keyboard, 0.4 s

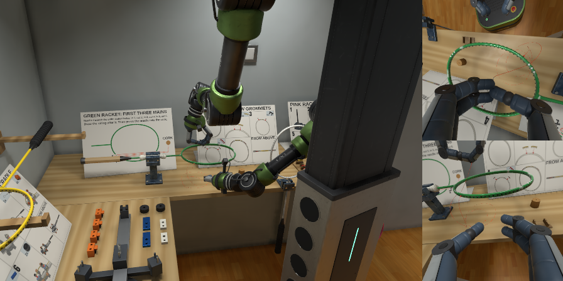R 41 678 1123, -22 39 89, 97 5 22, 29, tips 0 -24 145, 12 22 146, -12 22 146. L -21 600 1257, 29 96 6, -94 29 -20, 0, tips 0 4 129, 12 -5 131, -12 -5 131. Base. Camera 1561, 1 42 91, 100 -3 0

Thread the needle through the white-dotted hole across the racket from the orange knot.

L> d18 r19 w13 q27 l1 index 0 2 0
